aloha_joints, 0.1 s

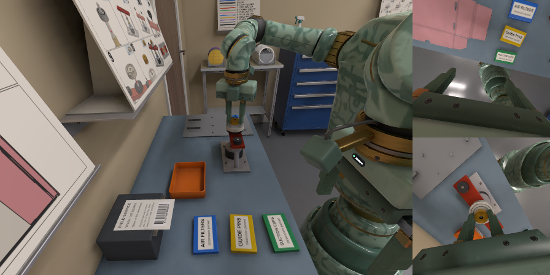R joints 114 35 -100 112 -111 102 -23, 447 -125 150, 0 0 -100, -92 38 0, 28. L joints 102 69 -74 136 -122 127 -156, 347 272 188, 0 0 -100, 0 -100 0, 110. Torso joints 279. Base. Camera 531 438 434, 2 -85 -53, -100 1 -4
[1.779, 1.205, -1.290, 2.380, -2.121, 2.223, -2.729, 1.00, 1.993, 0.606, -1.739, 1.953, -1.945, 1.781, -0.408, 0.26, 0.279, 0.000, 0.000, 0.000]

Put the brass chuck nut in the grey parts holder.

[1.779, 1.206, -1.290, 2.380, -2.121, 2.222, -2.730, 1.00, 2.034, 0.601, -1.784, 1.959, -1.910, 1.731, -0.918, 0.18, 0.279, 0.000, 0.000, 0.000]
